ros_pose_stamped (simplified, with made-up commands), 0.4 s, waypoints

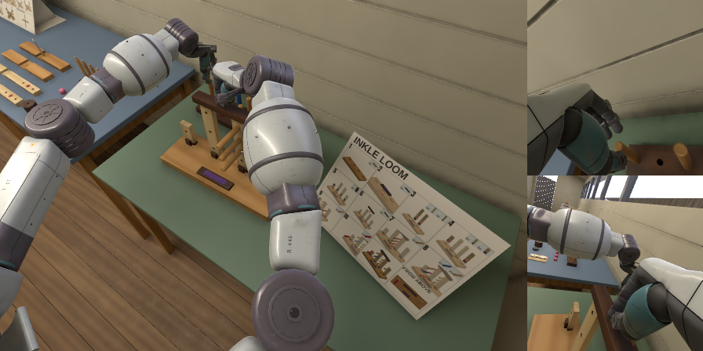R 801 413 1084, -11 34 -94, 24 92 30, 0, tips 18 58 150, 26 67 156, 9 56 79. L 946 747 924, 1 0 -100, -72 -69 0, 30, tips 21 -33 154, 34 -83 155, 9 -84 154. Base. Camera 479 -179 1637, 36 46 -81, 77 -64 -3
right_pose: {position: {x: 0.8006, y: 0.4127, z: 1.0837}, orientation: {x: -0.110, y: -0.978, z: -0.164, w: 0.074}}
right_gripper: {position: 0.0000}
right_thumb: {thumb_x: 0.0176, thumb_y: 0.0583, thumb_z: 0.1497}
right_index: {index_x: 0.0256, index_y: 0.0673, index_z: 0.1559}
right_middle: {middle_x: 0.0086, middle_y: 0.0555, middle_z: 0.0788}
left_pose: {position: {x: 0.9464, y: 0.7474, z: 0.9242}, orientation: {x: -0.919, y: 0.394, z: -0.004, w: 0.001}}
left_gripper: {position: 0.0300}
left_thumb: {thumb_x: 0.0210, thumb_y: -0.0332, thumb_z: 0.1536}
left_index: {index_x: 0.0337, index_y: -0.0834, index_z: 0.1546}
left_middle: {middle_x: 0.0088, middle_y: -0.0837, middle_z: 0.1541}
base: {forward: 0.0000, left: 0.0000, turn_left: 0.000}

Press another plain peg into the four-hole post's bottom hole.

right_pose: {position: {x: 0.8044, y: 0.4172, z: 1.0632}, orientation: {x: -0.108, y: -0.979, z: -0.157, w: 0.070}}
right_thumb: {thumb_x: 0.0245, thumb_y: 0.0779, thumb_z: 0.1412}
right_index: {index_x: 0.0304, index_y: 0.0361, index_z: 0.1419}
right_middle: {middle_x: 0.0086, middle_y: 0.0556, middle_z: 0.0787}
left_pose: {position: {x: 0.9485, y: 0.7514, z: 0.8962}, orientation: {x: -0.918, y: 0.396, z: -0.002, w: 0.002}}
left_gripper: {position: 0.0304}
left_index: {index_x: 0.0336, index_y: -0.0833, index_z: 0.1546}
left_middle: {middle_x: 0.0088, middle_y: -0.0834, middle_z: 0.1540}
base: {forward: 0.0003, left: -0.0003, turn_left: 0.000}
